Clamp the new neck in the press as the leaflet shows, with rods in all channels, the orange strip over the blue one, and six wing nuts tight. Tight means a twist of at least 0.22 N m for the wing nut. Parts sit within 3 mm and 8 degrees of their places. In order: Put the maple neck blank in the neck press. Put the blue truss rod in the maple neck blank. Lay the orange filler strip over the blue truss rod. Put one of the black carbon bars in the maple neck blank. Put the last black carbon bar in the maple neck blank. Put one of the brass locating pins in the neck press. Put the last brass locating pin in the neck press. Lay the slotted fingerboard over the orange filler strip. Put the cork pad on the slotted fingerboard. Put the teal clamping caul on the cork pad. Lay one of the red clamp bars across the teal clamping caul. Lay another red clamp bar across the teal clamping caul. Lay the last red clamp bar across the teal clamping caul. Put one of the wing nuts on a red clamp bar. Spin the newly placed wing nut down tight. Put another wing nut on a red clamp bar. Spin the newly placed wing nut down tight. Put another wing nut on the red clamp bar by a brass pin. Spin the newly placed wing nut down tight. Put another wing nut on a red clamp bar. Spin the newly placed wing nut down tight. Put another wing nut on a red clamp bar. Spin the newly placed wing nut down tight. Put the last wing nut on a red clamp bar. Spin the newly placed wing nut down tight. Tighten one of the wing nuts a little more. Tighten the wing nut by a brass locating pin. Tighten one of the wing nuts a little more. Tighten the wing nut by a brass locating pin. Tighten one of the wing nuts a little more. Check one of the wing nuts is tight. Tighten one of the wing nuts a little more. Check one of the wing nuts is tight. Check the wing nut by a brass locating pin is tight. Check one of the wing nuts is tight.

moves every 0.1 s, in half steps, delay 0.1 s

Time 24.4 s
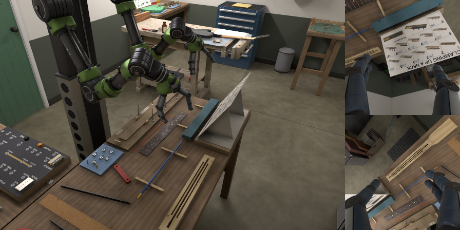C535 R511631443529594480411519458093t500444646i512554647m488554647e422632490 L545630552537591479577482561126t500575645i512426647m488426647e462639594

R497524460513536507500t500502500i500498500m500498500 L467520527
R497524460513536507500t500516500i500488500m500488500 L467520527
R497524460511536507500t500495499i500502499m500502499 L468518525
R499524459511536507500t500496499 L468518525
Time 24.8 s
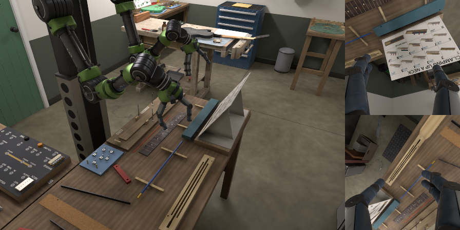C535 R510635436521596482404517479075t500455646i512547647m488547647e423630488 L540633556537591479577482561126t500575645i512426647m488426647e457642599

R499524459511534507500 L468520525
R499524459513534507500i500503500m500503500 L468520525
R499524459513536507500 L468520525
R497524458513536507500 L468520525
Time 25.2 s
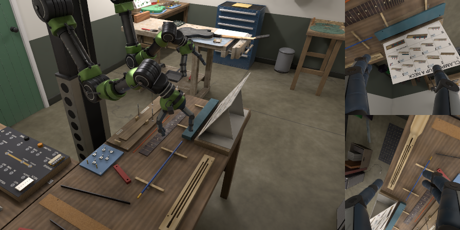C535 R510640429514598486401514500085t500448645i512550647m488550647e425628486 L535637560537591479578482561126t500575645i512426647m488426647e451644604

R497522460511536507500 L468520525
R496522462511536507500 L468520525
R498522463511536507500 L468518525
R497522460513536507500 L468518525
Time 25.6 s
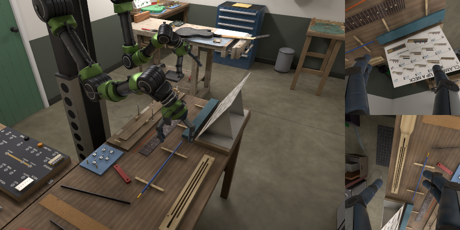C535 R510644422507599491403509522085t500448645i512551647m488551647e428625483 L530640564537591479577482561126t500575645i512426647m488426647e445646610

R497522460513534507500 L468516525
R496520462511530507500 L468516523
R496518470509526506500 L473514520
R497512477505520503500 L478510515
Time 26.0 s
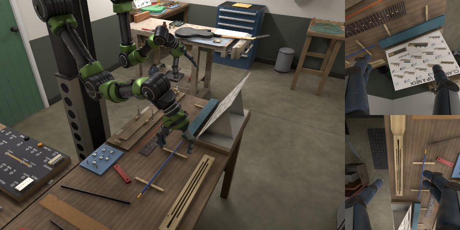C535 R510648415502600498409502540085t500448645i512551647m488551647e431621479 L524643568537591479577482561126t500575645i512426647m488426647e439646615

R499506487503512503500
L492502506
hold
hold
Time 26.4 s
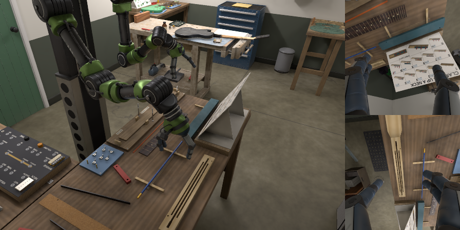C535 R510649413500600500412500547085t500448645i512551647m488551647e432618476 L522644569537591479577482561126t500575645i512426647m488426647e436646618

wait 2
R497500503 L500500502
R497506503e500506500 L500506502e503506497
R497516503e502516500 L500516502e503518497
R498530502e502530498 L498530502e503532497
R500544502e502542498 L498544502e502544498
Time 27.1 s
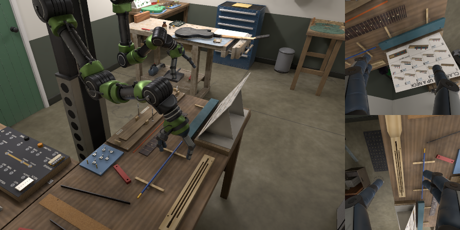C535 R510651413500600500412500547085t500448645i512551647m488551647e432619477 L522645569537591479578482561126t500575645i512426647m488426647e436647618

R500556502e500550500 L498558502e500552502
R500562502e500554500 L500564502e498554502
R498562502e500556500 L500564502e498554502
R498558502e500554500 L500558502e500554500
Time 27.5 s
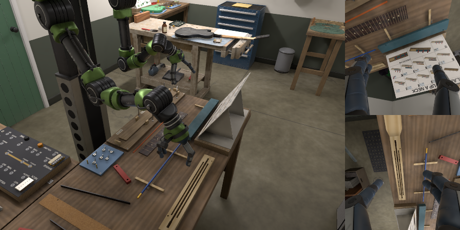C535 R510660413500600500412500547085t500448645i512551647m488551647e432627477 L522654569537591480577482561126t500575645i512426647m488426647e435655618

R497554503e500552500 L498554502e502554498
R497548503e502552498 L498550502e503554497
R500548502e502552498 L498550502e503554497
R500550502e502552498 L498552502e503554497
